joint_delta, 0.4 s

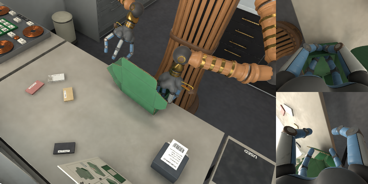R joints 80 68 -126 142 13 -81 -42, 516 -278 94, 57 -8 -82, -34 89 -32, 94, tips 0 -57 179, 58 0 179, -1 56 179, -58 0 179. L joints 47 62 -102 115 50 -89 -72, 598 123 58, 18 1 -98, 78 61 14, 9, tips 0 15 177, 12 2 177, -3 -15 177, -15 -2 176. Torso joints 464. Base. Camera 1225 289 871, -56 -29 -78, -57 82 10

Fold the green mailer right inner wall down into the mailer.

R502551520430611592444521t500492500i509500500m501511500r491500500 L498500496496498502497491t496478485i477483483m517526482r525517482
